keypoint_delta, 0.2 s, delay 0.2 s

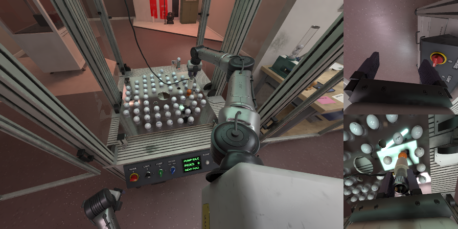R 156 474 802, -6 99 16, 99 4 11, 31. L -272 717 23, 0 100 0, 17 0 98, 94. Base. Head -80 50. Camera 1519, 0 77 64, 100 0 0

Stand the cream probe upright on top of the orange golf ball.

R504520512530502503469499496 L500500500500501500500501500 B500500500 E501500
